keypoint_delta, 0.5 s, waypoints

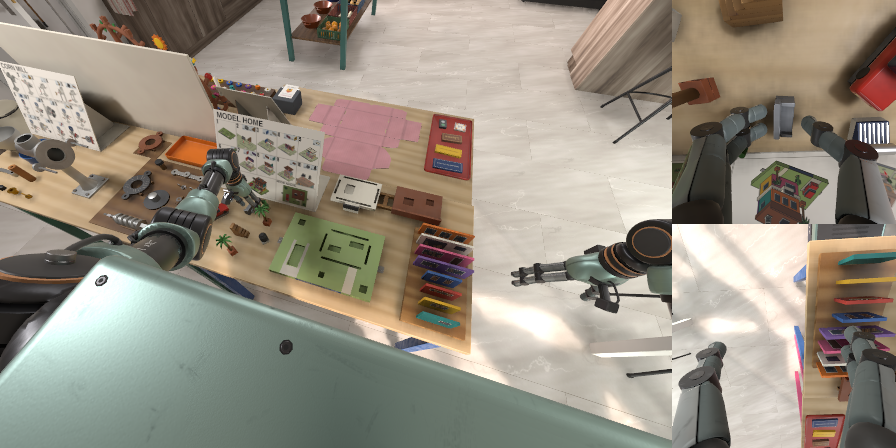R 503 553 157, 0 100 0, -96 0 30, 126, tips 0 -75 146, 12 74 147, -12 74 147. L -338 754 529, 1 100 0, -92 1 39, 38, tips 0 28 146, 12 -27 147, -12 -27 147. Base. Camera 769, 0 86 51, 100 0 0

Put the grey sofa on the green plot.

R500500500 L500509499505499499496499502t500497500i500502500m500502500 B500500500
